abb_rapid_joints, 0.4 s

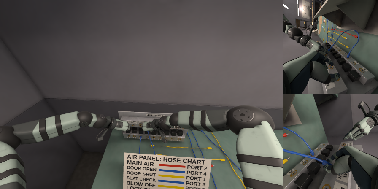R joints 115 14 42 98 7 -1 -104, 536 12 1018, 44 -3 -90, -3 100 -4, 2, tips 12 28 105, 13 47 106, 6 38 54, -9 35 48. L joints 108 59 63 115 29 -3 -133, 507 160 1052, 50 0 -86, -1 100 0, 16, tips 12 -19 104, 13 -60 106, 5 -36 62, -9 -34 55. Torso joints 843. Base. Camera 143 11 1593, 81 9 -58, 11 -99 0
T_ROB_R: MoveAbsJ [114.8,14.3,41.9,98.0,7.4,-0.9,-103.6], vmax, fine, tool0;
T_ROB_R: g_MoveTo 2.0;
T_ROB_R: Set_thumb [12.4,27.6,104.8];
T_ROB_R: Set_index [13.4,46.6,106.1];
T_ROB_R: Set_middle [5.5,37.8,54.1];
T_ROB_R: Set_ring [-8.6,35.4,48.0];
T_ROB_L: MoveAbsJ [107.8,58.8,62.8,114.9,28.9,-3.4,-132.8], vmax, fine, tool0;
T_ROB_L: g_MoveTo 16.3;
T_ROB_L: Set_thumb [12.0,-19.3,104.2];
T_ROB_L: Set_index [12.9,-60.0,105.6];
T_ROB_L: Set_middle [5.3,-36.4,62.4];
T_ROB_L: Set_ring [-8.8,-33.7,55.0];
Set_torso [842.6];
Set_base [0.0,0.0,0.0];

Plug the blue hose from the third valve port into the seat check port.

T_ROB_R: MoveAbsJ [114.8,14.1,42.0,97.5,7.4,-1.3,-103.5], vmax, fine, tool0;
T_ROB_R: g_MoveTo 0.0;
T_ROB_R: Set_thumb [13.1,36.5,102.5];
T_ROB_R: Set_index [14.8,36.9,102.6];
T_ROB_R: Set_middle [5.5,37.3,54.6];
T_ROB_R: Set_ring [-8.6,35.6,47.7];
T_ROB_L: g_MoveTo 16.2;
T_ROB_L: Set_thumb [12.2,-20.0,104.3];
T_ROB_L: Set_index [12.8,-59.6,105.5];
T_ROB_L: Set_middle [5.2,-36.6,62.3];
T_ROB_L: Set_ring [-8.8,-33.6,54.6];
